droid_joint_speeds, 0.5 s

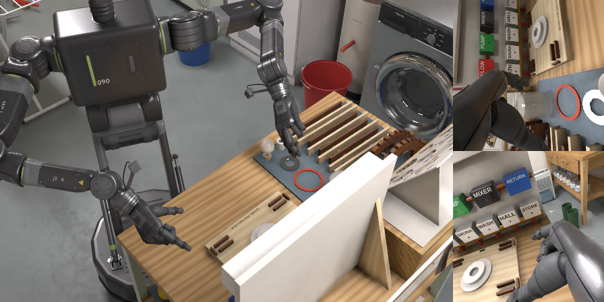R joints 77 26 -92 93 33 -30 119, 553 82 1013, 4 82 -58, 100 -5 0, 72, tips 15 -12 123, 15 105 124, 6 44 74, -10 40 66, -22 39 60. L joints 110 118 -119 134 44 -43 -9, 328 482 998, 33 52 -79, -87 50 -4, 96, tips 15 12 123, 23 -106 124, 6 -106 125, -10 -40 66, -21 -39 60. Torso joints 348. Base. Camera 1331 5 2107, -67 17 -72, 27 96 -2

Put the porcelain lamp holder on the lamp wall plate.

[0.00, 0.00, 0.00, 0.00, 0.00, 0.00, 0.00, 0.25, 0.000, 0.000, 0.000, 0.000, 0.000, 0.000, 0.000, 0.000, 0.000, 0.000, 0.000, 0.000, 0.000, 0.000, 0.000, 0.06, 0.41, 0.07, 0.03, 0.52, -0.33, 0.52, 0.00, 0.000, 0.000, 0.000, 0.000, 0.000, 0.000, 0.000, 0.000, 0.000, 0.000, 0.000, 0.000, 0.000, 0.000, 0.000, 0.000, 0.000, 0.000, 0.000]
